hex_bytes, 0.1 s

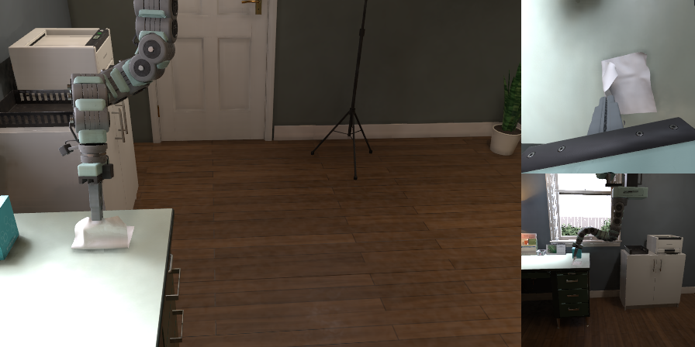R -414 721 1047, 1 95 -31, -2 31 95, 1. Base. Camera 1565, 1 49 87, 100 -2 0

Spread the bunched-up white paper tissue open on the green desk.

7FB75D83C76F7F6801FFF800800800
